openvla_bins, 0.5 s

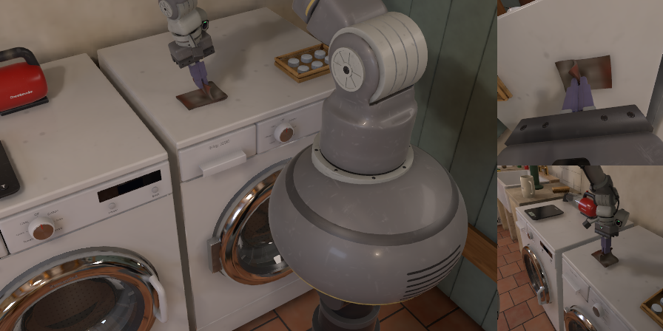R -120 -213 1398, 17 70 69, -85 46 -26, 4. Camera 1612, -1 -78 -63

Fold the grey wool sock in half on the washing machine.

113 141 127 132 132 123 5
